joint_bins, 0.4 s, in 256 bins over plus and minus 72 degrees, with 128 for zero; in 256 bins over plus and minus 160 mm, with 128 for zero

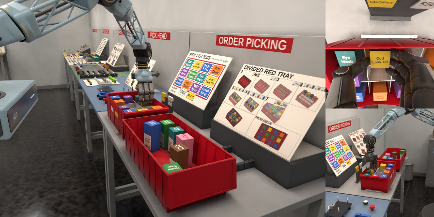R joints -34 59 20 72 -23 54 143, 648 571 125, 1 -5 -100, 11 -99 5, 47, tips 0 -35 176, 30 34 178, 0 35 178, -30 29 177. Torso joints 628. Base. Camera 380 -726 508, 27 91 -31, 96 -28 2

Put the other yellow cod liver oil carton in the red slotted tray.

128 129 128 128 128 128 128 82 128 121 130 128 134 129 128 136 129 128 128 128 128 128 128 128
